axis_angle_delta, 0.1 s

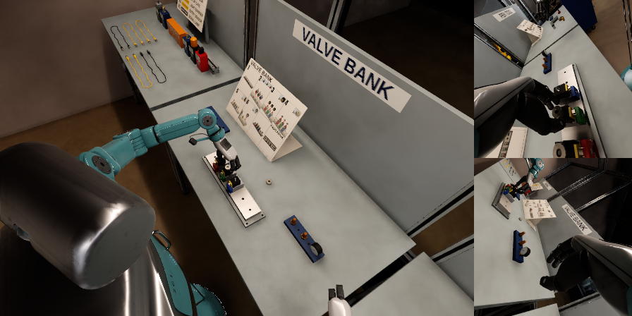R 480 -260 172, 50 19 -85, 45 78 44, 30, tips 15 24 125, 24 69 125, 6 69 125. L 459 334 108, -1 1 -100, -42 91 1, 30, tips 15 -24 124, 24 -70 126, 6 -69 125. Base. Camera 182 -229 977, 30 53 -79, 87 -49 0

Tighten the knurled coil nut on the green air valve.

right position: 0.0 0.0 0.0; rotation: -0.68 0.39 -0.62 0.1; gripper: 3.0; thumb: 0.0 0.0 0.0; index: 0.0 0.0 0.0
left position: 0.0 -0.1 0.0; rotation: -0.01 -0.02 1.00 27.5; gripper: 2.6; thumb: 0.0 -0.3 0.0; index: 0.0 0.6 -0.1; middle: 0.0 0.4 0.0
base: 0.0 0.0 0.0
